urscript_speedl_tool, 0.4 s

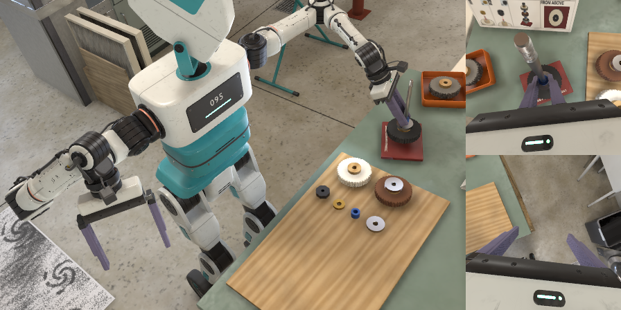R -345 827 520, 11 94 -32, -95 0 -32, 128. L 394 1053 1074, 45 86 -23, -45 0 -89, 24. Camera 1166, -11 72 68, 99 15 0

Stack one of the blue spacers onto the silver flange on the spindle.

speedl(in_tool([0.000, 0.000, 0.000, 0.00, 0.00, 0.00]), a=5) # right
rq_move(0) # right
speedl(in_tool([0.002, 0.001, 0.001, 0.00, 0.00, 0.00]), a=5) # left
rq_move(154) # left
